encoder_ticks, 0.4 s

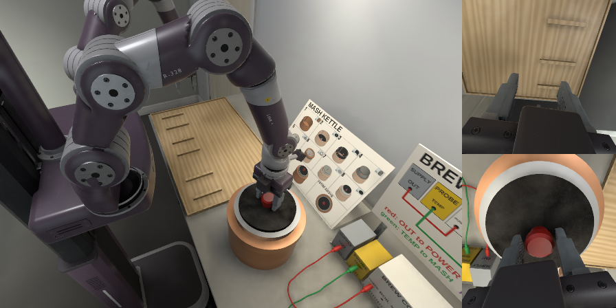R joints 8 27 36 95 0 22 153, 423 -241 224, 0 0 -100, -33 94 0, 49. L joints 37 44 7 104 0 25 -132, 380 434 232, 0 0 -100, -100 8 0, 60. Torso joints 928. Base. Camera 151 -585 819, 29 65 -70, 91 -40 0
2142,2355,2453,3129,2045,2301,3786,49,2474,2552,2126,3231,2044,2331,545,60,928,0,0,2048

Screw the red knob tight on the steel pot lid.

2141,2355,2454,3130,2043,2299,3210,49,2475,2551,2127,3231,2044,2330,545,60,928,0,0,2048
